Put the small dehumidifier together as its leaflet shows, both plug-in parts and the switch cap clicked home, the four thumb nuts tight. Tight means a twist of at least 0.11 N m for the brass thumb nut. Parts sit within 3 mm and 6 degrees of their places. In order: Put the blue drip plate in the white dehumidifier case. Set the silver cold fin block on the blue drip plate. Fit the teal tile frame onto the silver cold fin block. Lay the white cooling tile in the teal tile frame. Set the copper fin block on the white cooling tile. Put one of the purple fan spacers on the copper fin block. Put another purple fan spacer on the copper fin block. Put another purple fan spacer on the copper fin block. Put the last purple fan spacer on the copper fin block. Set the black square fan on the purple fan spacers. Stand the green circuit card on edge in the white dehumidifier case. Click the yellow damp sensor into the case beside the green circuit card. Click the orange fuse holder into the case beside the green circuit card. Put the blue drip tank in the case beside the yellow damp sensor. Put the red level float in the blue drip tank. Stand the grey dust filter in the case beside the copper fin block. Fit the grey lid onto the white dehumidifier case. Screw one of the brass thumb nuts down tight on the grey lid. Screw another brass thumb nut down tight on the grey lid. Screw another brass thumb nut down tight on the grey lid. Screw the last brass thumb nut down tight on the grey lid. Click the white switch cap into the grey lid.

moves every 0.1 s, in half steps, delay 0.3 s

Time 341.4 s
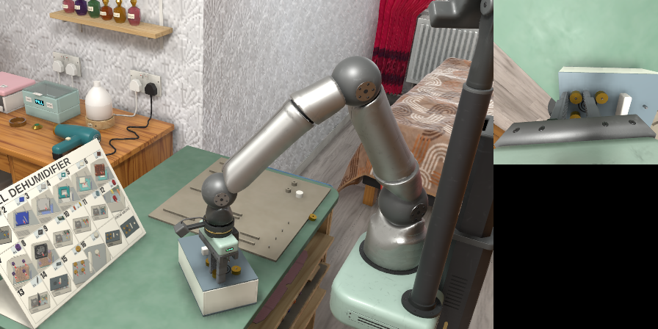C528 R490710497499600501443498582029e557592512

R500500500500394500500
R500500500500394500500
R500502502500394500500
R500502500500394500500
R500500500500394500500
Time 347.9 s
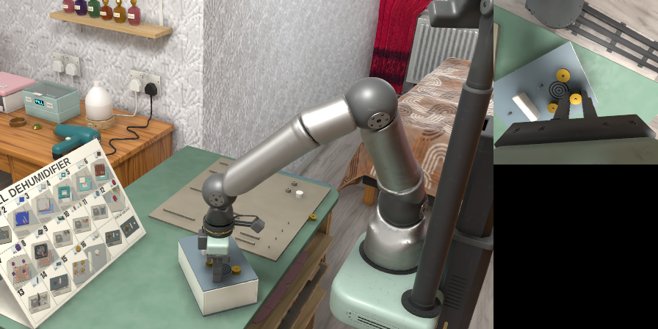C528 R491710498500600498503498400021e562597493

hold
R500500500500492498500e499504492
R500500500500454498500e499504492
R498500500500416500500
R498500502500400500500
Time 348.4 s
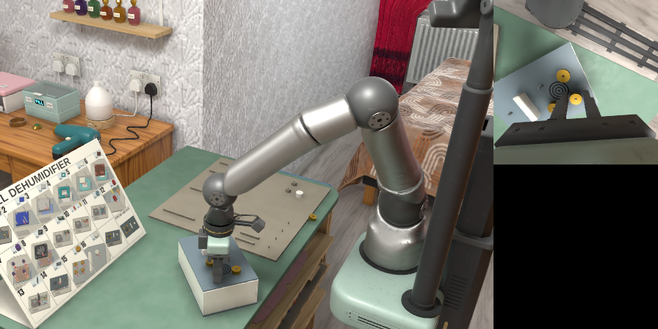C528 R492710498500600498503498400029e562597493

R500500502500396500500
R500500498500396500500
R500500500500396500500
R498500500500396500500
R500500500498396500500
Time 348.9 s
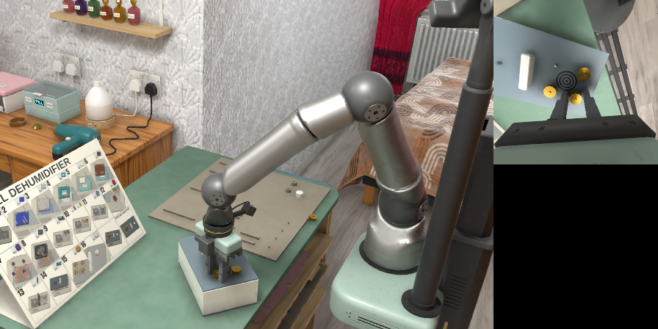C528 R491710499501600499576499435029e561595497

R500500500498396500500
R500498500500398500500
R500500500500396500500
R500500500500396500500
R500500502500398500500
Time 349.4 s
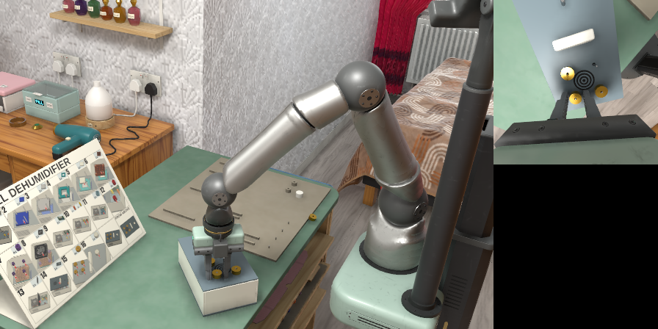C528 R490710499501600500596499529029e558593506

R500500500500398500500
R500500500500396500500
R500500500500396500500
R500500500500396500500
R500500500500396500500
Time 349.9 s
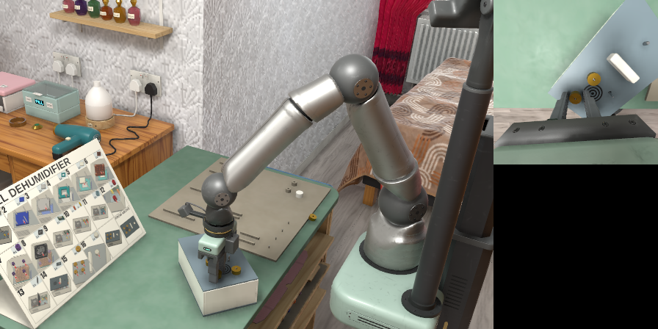C528 R490710498500600501527499596029e556592513

R500500500500396500500
R500500500500398500500
R500500500500398500500
R500500500500396500500
R500500500500396500500
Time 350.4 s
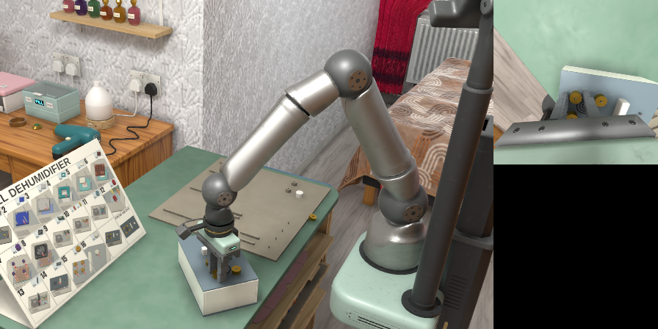C528 R490710497499600501433498574029e554592520

R500500500500396500500e495502517
R500500500500396500500
R500500498500396500500
R500500500500396500500
R500500500500398500500
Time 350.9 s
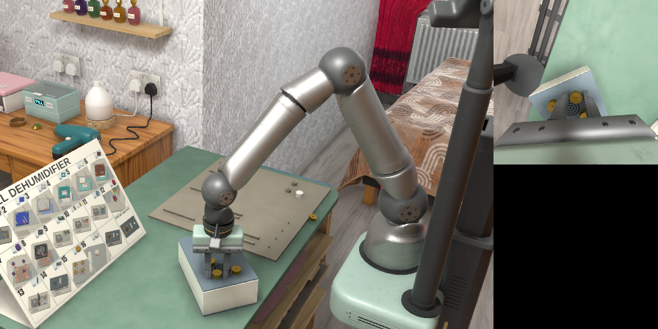C528 R491710497499600499401499484029e552593527

R500500500500398500500
R500500500500396502500
R500500500500396500500
R502500500500396500500
R500500502500398500500
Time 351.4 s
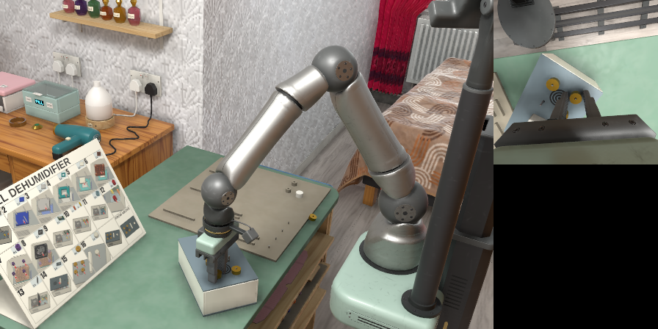C528 R491710498499600499460499408029e549594534

R500500502500404500500e481518544
R500500500500440500500
hold
hold
hold
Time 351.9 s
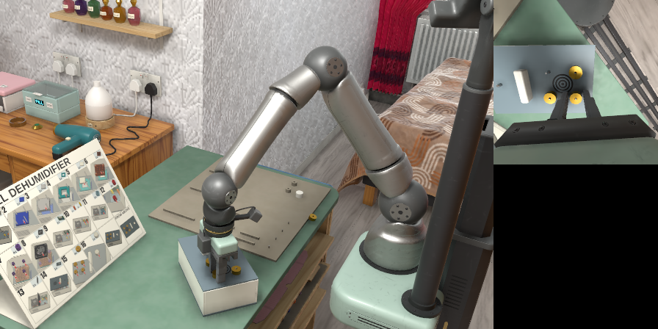C528 R491710499501600499550499413029e546597544

R500500500500500500484
hold
hold
hold
hold
hold
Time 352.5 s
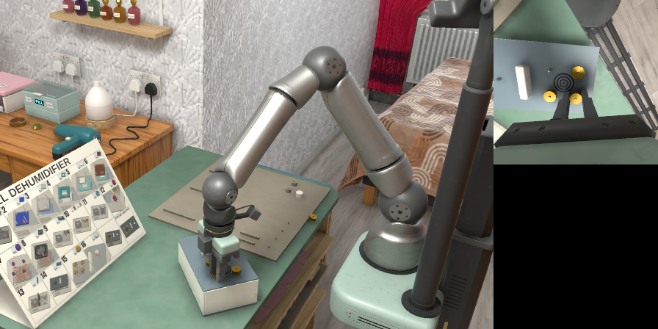C528 R491710499500600499553499415022e546598545

R500502500498544500500
R500502500498590500500
R498502500500604500500
R498500500500602500500
R498500502500602500500
R498500502500604500500
R500500502500604500500
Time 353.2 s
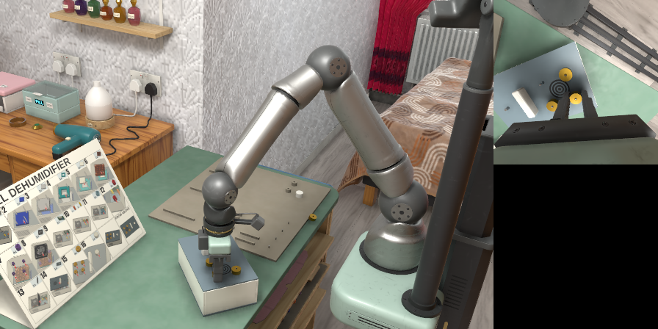C528 R492710498500600498501498400022e547596541

R500500502500604500500
R500500502500604500500
R500500502502604498500
R500500502502604498500
R500500502500604500500
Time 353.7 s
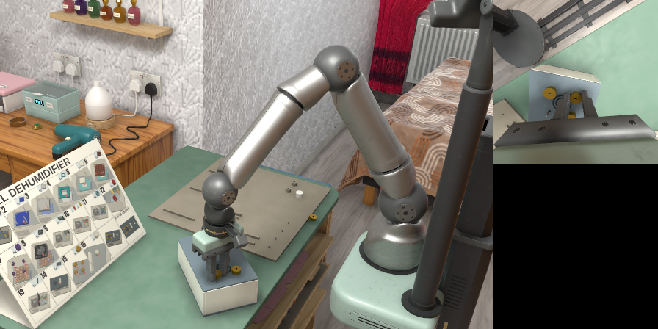C528 R491710497498600498417498444022e550593533

R502500502500604500500
R502500502500604500500
R502500502500604500500
R502500502500602498500
R502500502500604498500
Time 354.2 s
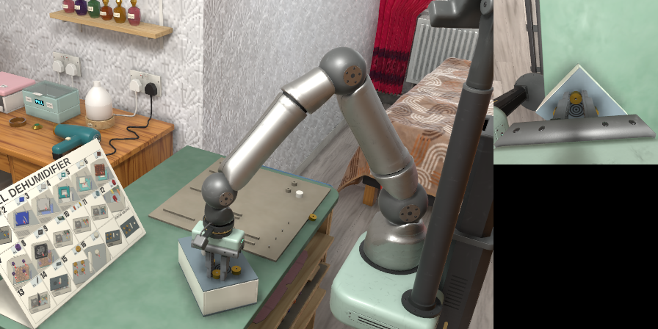C528 R490710497498600500408498540022e553592525

R502500502500604498500
R502500502500604500500
R502500500500604500500
R502500500500604498500
R502500500500602498500
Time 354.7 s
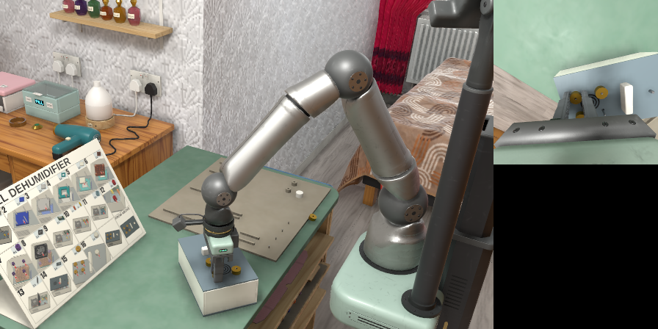C528 R490710498499600501485499599022e555592519

R502500500500604500500e511502467
R502500500500604500500
R502500500500604500500
R502500498500604500500
R502500498500604500500
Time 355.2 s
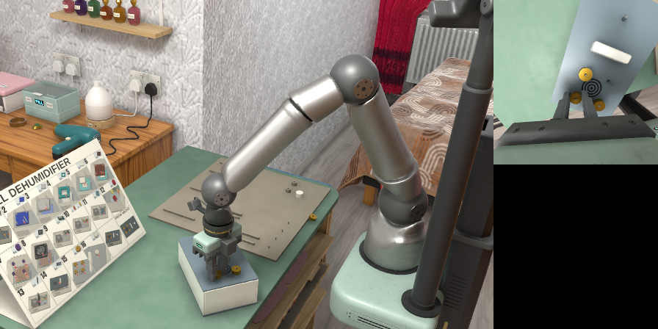C528 R490710499501600501575499566022e557592512

R502500498500602500500
R502500498500602500500
R502500498500604500500
R500500498500604500500
R500500498500604500500
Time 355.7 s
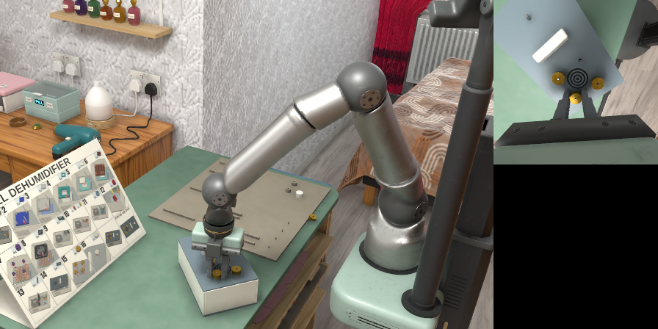C528 R491710499501600500596499473022e559593504

R500500500500604500500
R500500500500596500500e511518451
R500500500500558500500
R500500500500520500500
hold
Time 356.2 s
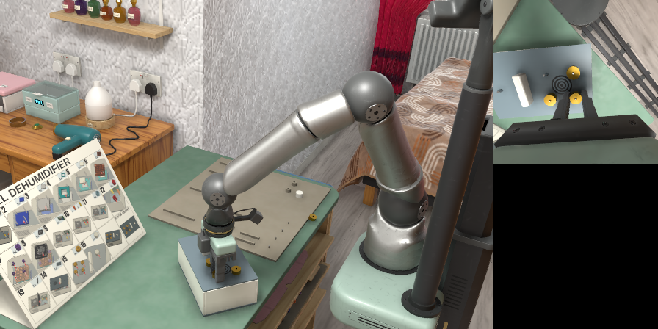C528 R491710498500600499529499404022e561595496

hold
R500500500500498500515
R500500500500498500507
R500500500500500500500
hold
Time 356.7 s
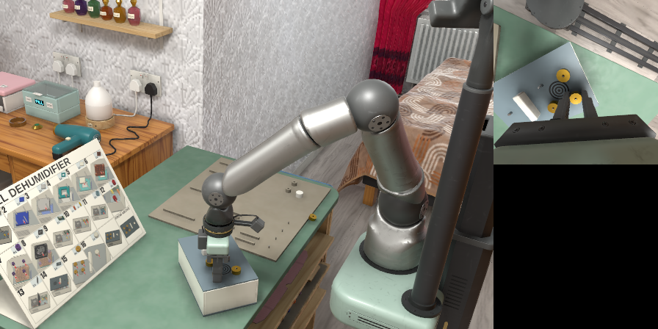C528 R492710498500600498503498400022e562597491

R500500500500492500500
R500500500500456500500
R500500500500416500500
R500500502500398500500
R500500500500396500500
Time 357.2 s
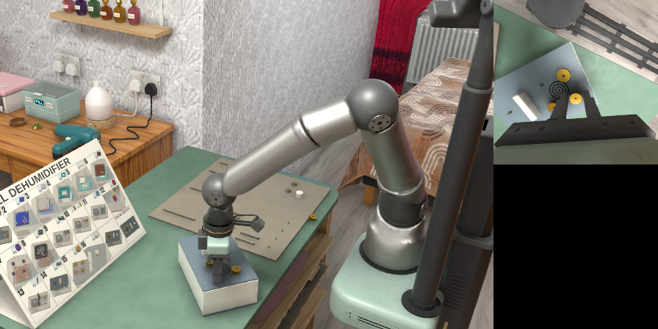C528 R492710498500600498506498400029e562597491

R500500500500396500500
R498498500500398500500
R500498500500398500500
R500500500500396500500e493496521
R500500500500396500500
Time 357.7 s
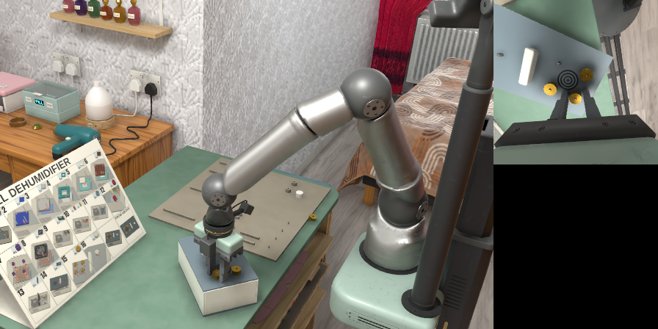C528 R491710499501600499583499444029e560594500

R500500500500396500500
R500500502500396498500
R500500500500396498500
R500500500500396500500
R502500500500398500500
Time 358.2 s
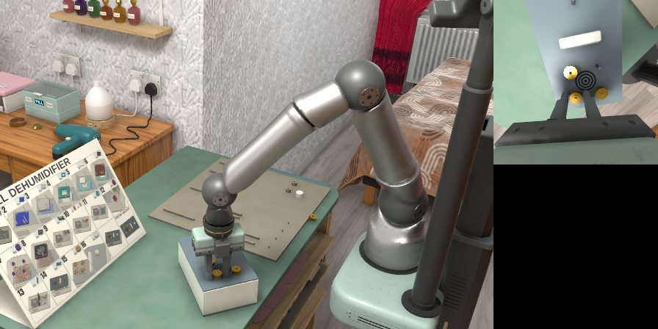C528 R490710499501600501592499539029e558593507

R500500500500398500500
R500500500500396500500
R500500500500396500500
R500500500500398500500
R500500500500396500500
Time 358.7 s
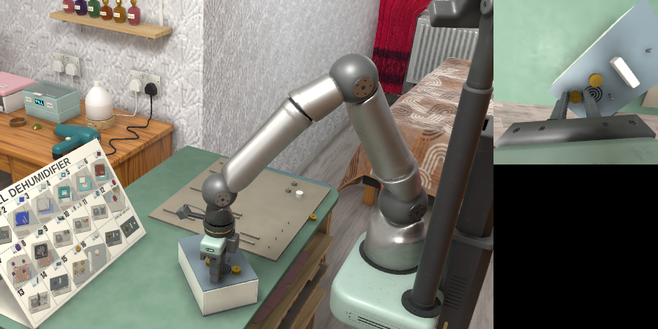C528 R490710498500600502517498598029e556592515

R500500500500396500500
R500500500500398500500
R500500500500396500500e493502517
R500500500500396500500
R500500498500398500500
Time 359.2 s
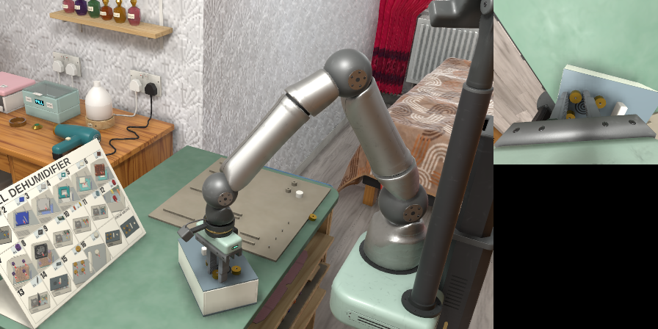C528 R490710497498600501426498567029e554592522

R500500500500398500500
R500500500500396500500
R500500500500396500500
R500500500500396500500
R500500500500396500500
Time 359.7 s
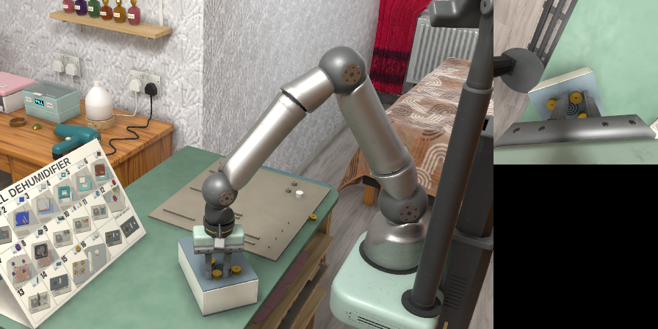C528 R491710497498600499403498475029e552593528

R500500500500396500500
R500500500500396500500
R500502500500396500500
R500502500500398500500
R500502500500404500500e484516540
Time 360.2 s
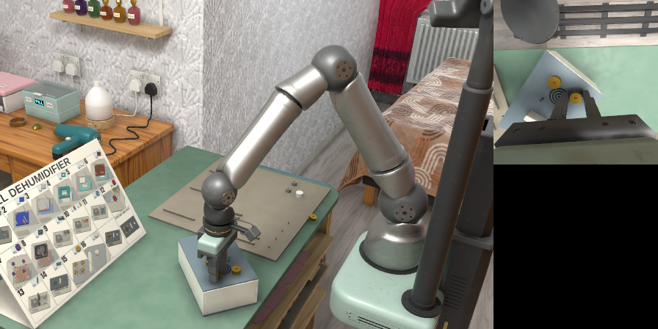C528 R492710498500600498470498405029e549594536

R500500500500440500500
hold
hold
hold
R500500500500500500484
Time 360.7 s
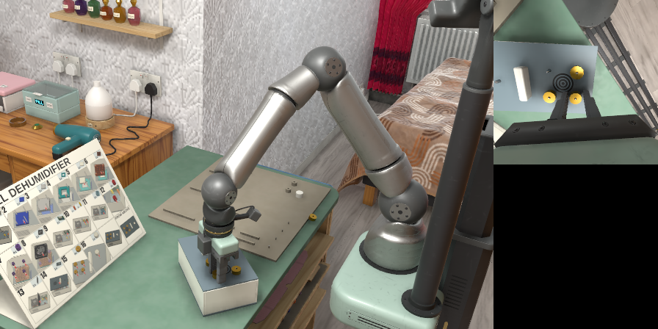C528 R491710499501600499552499415029e545598545

hold
hold
hold
hold
hold
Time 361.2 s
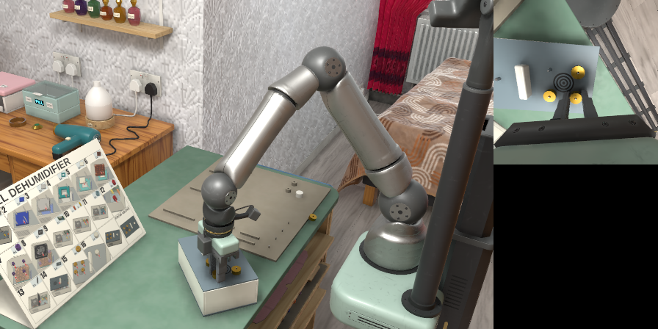C528 R491710498501600499553499415022e545598545

R500500500500544500500
R500500500500590500500
R500500500500604500500
R500500500500604500500
R500500500500604500500
R500500500500604500500
R500498500500604500500
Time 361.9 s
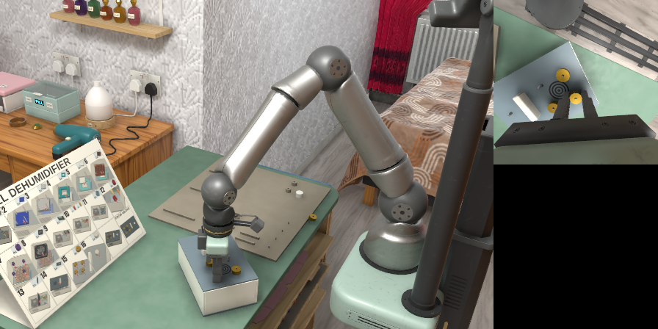C528 R491710498500600498491498400022e547596540

R500498500500604500500
R500498500500604500500
R502498500502604500500
R502498502502604500500
R502498502500604500500
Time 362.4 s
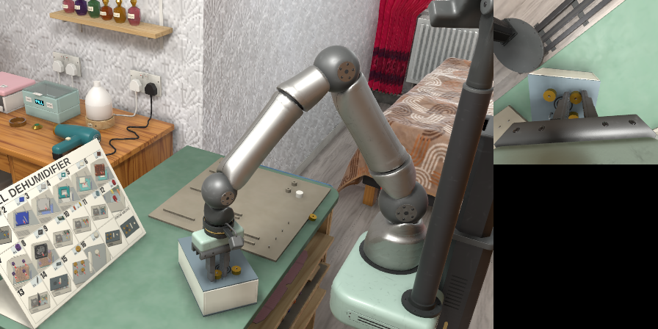C528 R491710497499600499411498454022e550594532

R502498502500604500500
R502498502500604500500
R502498502500604500500
R502498502500604498500
R500498500500604498500
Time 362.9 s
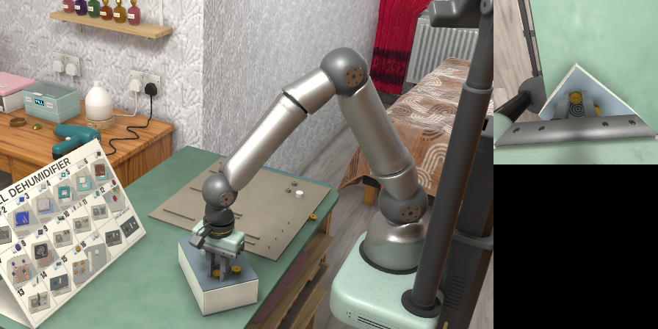C528 R490710497498600501413498550022e553592525

R498500500500604500500
R498500500500604502500
R498500502500604502490
R498500502500604500500
R498500502500604500500
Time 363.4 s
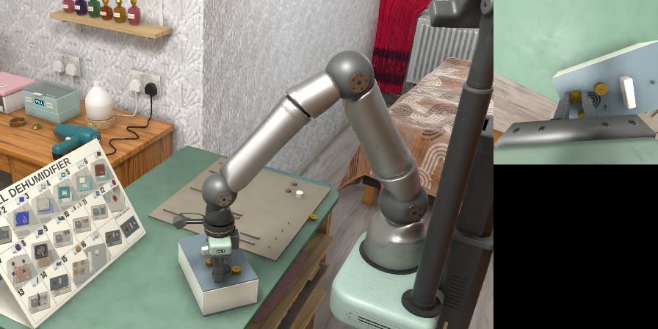C528 R490710498500600502496498600021e555592519

R498500502500604500500
R498500502500606500500
R498498502502606500500e511504467
R500498502502604500500
R499498504500604500500
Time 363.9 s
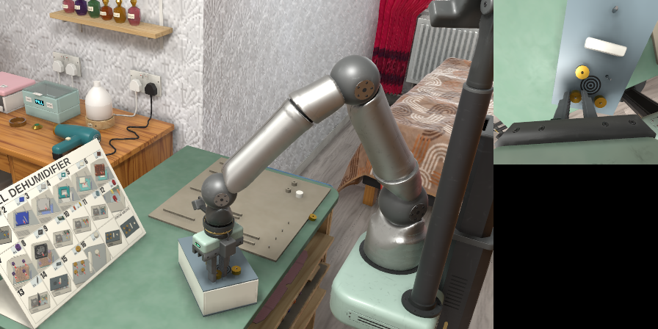C528 R490710498502600500582498557021e557592512

R499498504500604500500
R501498504502604500500
R502498502502598500500
R502498500500562500500
R500500500500522500500
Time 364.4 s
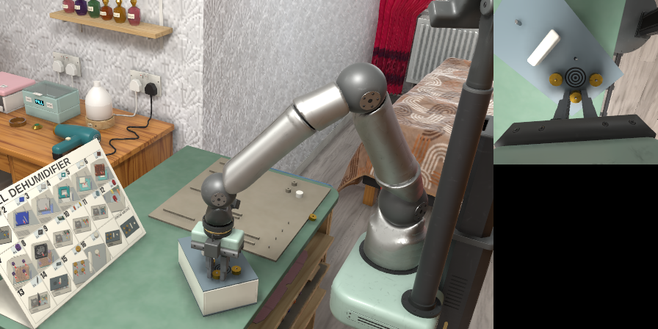C528 R491710498501600499592498462021e559593504

hold
R500500500
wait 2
R500500500500528500500
R500500500500554500500
R500500500500538500500
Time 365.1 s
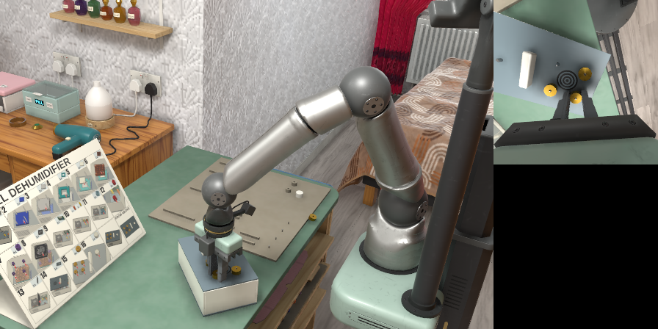C528 R491710499501600499572499431022e560594501

R500500500500512500500
hold
hold
hold
R500500500500500500514
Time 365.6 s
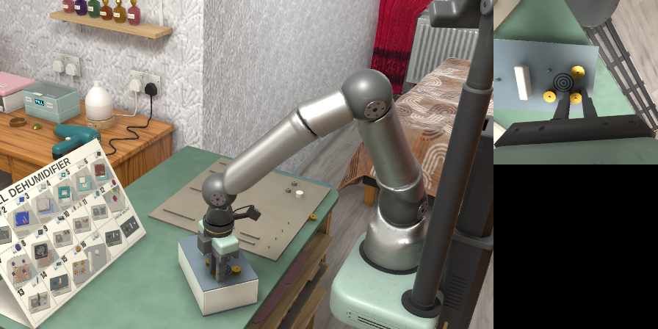C528 R491710498501600499552499414021e561595499

R500500500500500500508
hold
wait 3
R500482500
R500464500
R500462498
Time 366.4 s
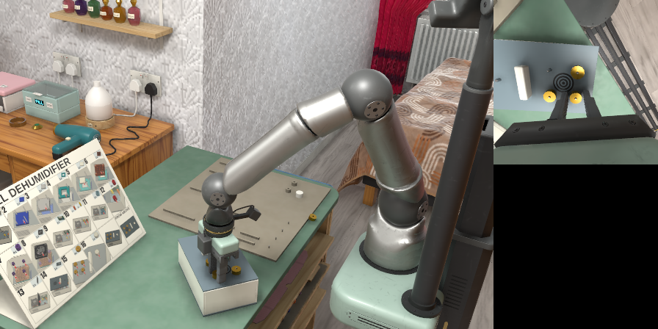C528 R491710498501600499552499414029e561595499

R498472498
R498484500
hold
hold
hold
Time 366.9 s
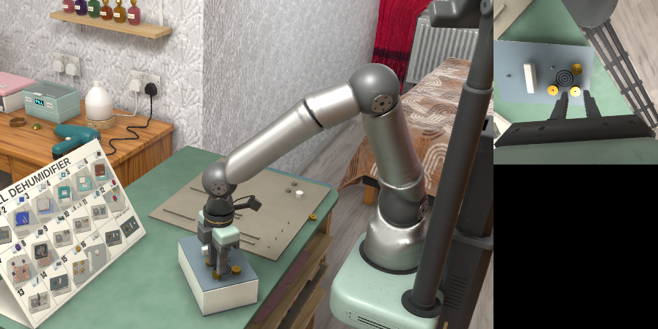C528 R491703498500600499552499414029e564592501

R502500500 B500501500
hold
R502500502 B500502500
R503500507 B500503500
R505500509 B500504500
R505500509 B500505500
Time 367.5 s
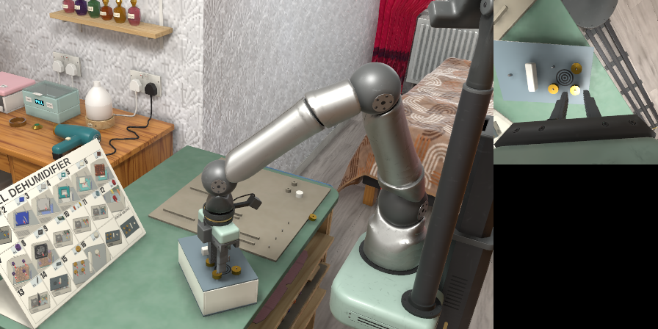C528 R491702498501600499552499414029e564592501

R504500511 B500506500
R506500513 B500507500
R508500515 B500508500
R508500515 B500509500
R508500515 B500510500
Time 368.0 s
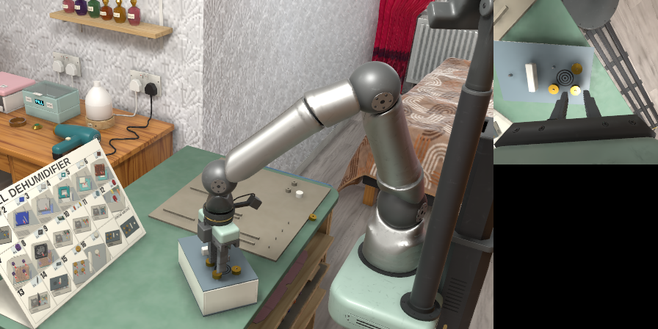C528 R491702498501600499552499414029e564591500

R507500517 B500511500
R509500522 B500511500
R511500524 B500512500
R513500524 B500513500
R513500524 B500513500
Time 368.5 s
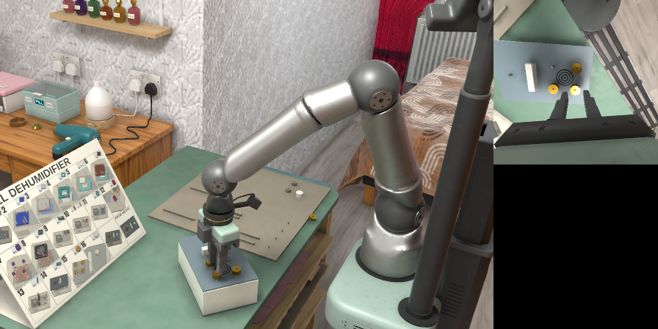C528 R491702498501600499552498414029e563590497

R512500526 B500514500
R512500526 B500514500
R513500524 B500515500
R512500528 B500516500
R514500528 B499516500
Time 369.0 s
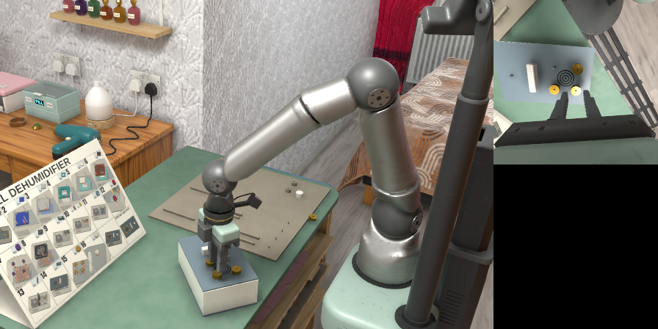C528 R491702499501600499552498414029e561588495

R514500528 B499516500
R516500529 B501516500
R514502530 B500517500
R514500530 B499517500
R516498529 B500517500
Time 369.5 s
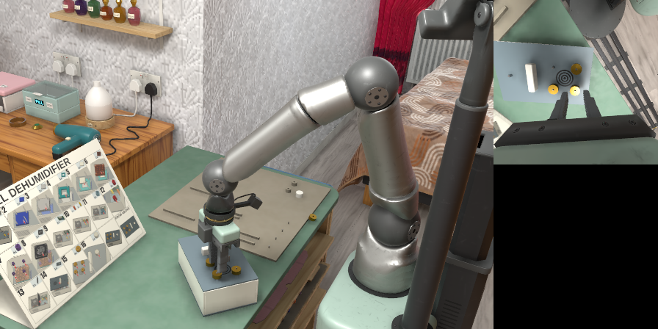C528 R491702498500600499552499414029e560586491

R514500530 B500517499
R516500531 B500517499
R513500532 B500516500
R514500530 B500516500
R514500528 B500516500
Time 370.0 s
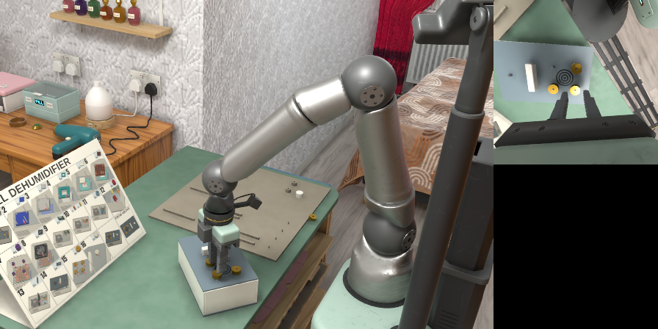C528 R491702498500600498552498414029e558585487

R512500526 B500516500
R514500526 B499516500
R514500528 B499515500
R514500526 B501515500
R510500526 B500514500
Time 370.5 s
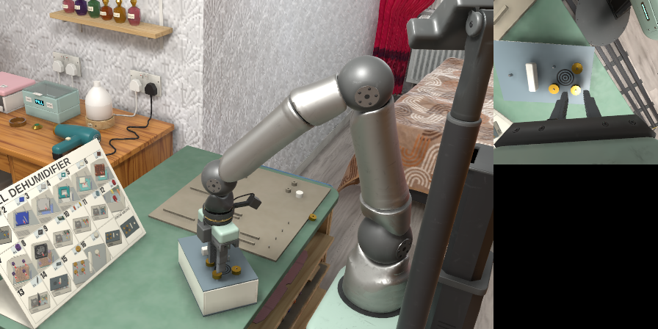C528 R491702498500600498552498414029e556583482

R511500522 B499513500
R513500522 B500513500
R509502524 B500512500
R511500520 B500511500
R509500520 B500511500
